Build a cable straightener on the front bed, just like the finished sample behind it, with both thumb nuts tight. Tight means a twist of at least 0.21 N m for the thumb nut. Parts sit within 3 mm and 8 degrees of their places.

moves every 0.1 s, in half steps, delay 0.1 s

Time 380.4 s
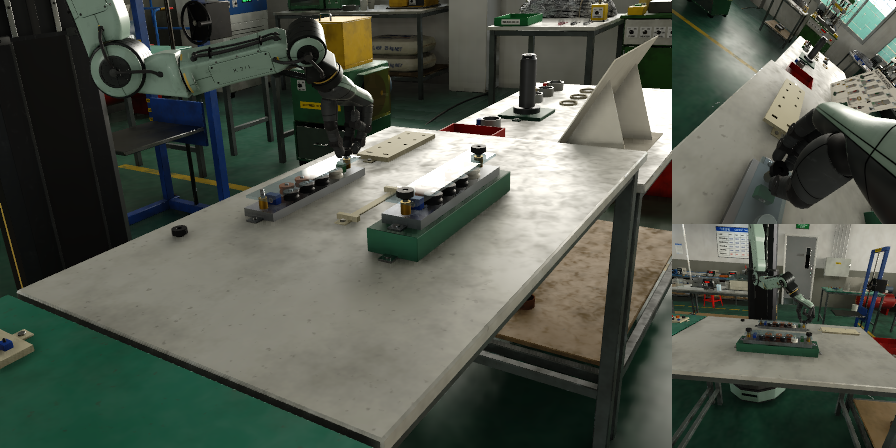C521 R499590594499600501568500574018t519536649i531574650m508573650r486552568e397538566

R498500500500558500500
R500500500500556500500
R500502500500554500500
R500500500500554500500
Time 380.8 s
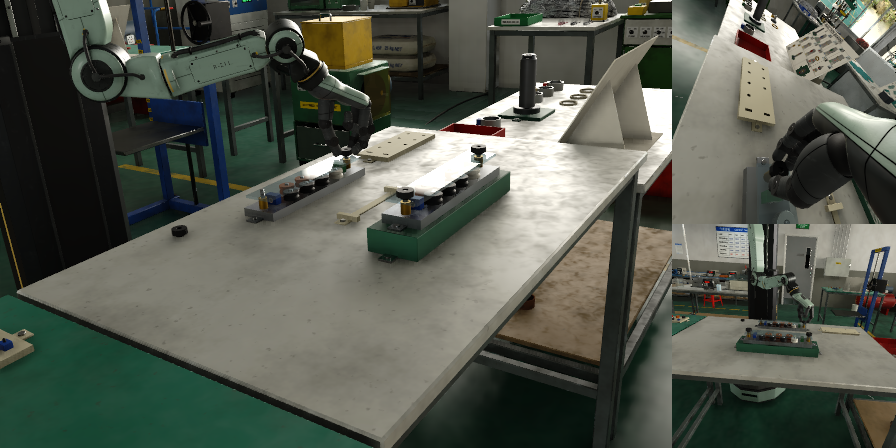C521 R499590594500600501593500536018t519536649i531574650m508573650r486552568e387539567

R500500500498554500500
R500502500498554500500
R500500500500554498500
R500500500500554500500
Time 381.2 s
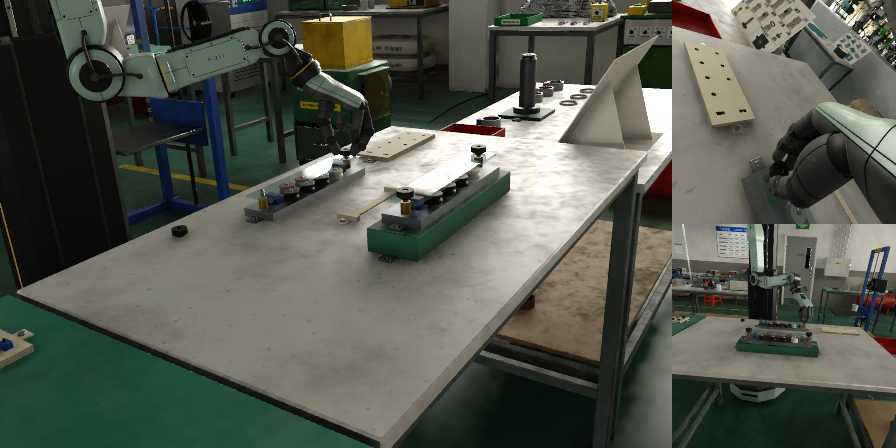C521 R499590594500600501600500495018t519536649i531574650m508573650r486552568e386540567

R500502500500556500500
R500502500500560500500
R500500500500562502500
R502500500500564502500
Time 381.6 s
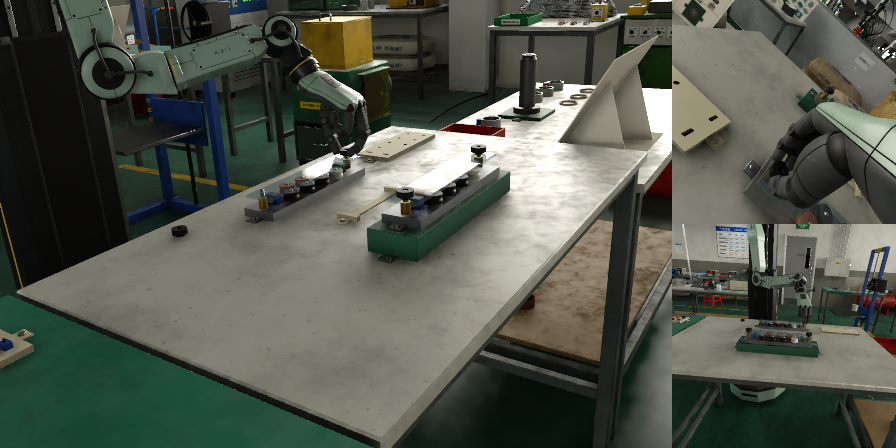C521 R499590594501600501588499453018t519536649i531574650m508572650r486552568e390539570

R502502500498564502500
R500500500498564502500
R500500500500564502500
R502500500500566502500
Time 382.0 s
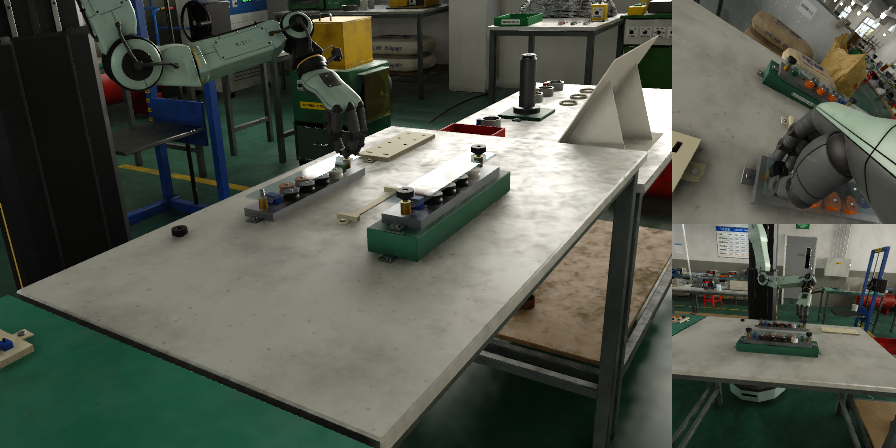C521 R499590593502600500555499417018t519536649i531574650m508572650r486552568e401537577

R502500500500566502500
R500500500500562502500
R500500500500550502500
R502500500500536502500
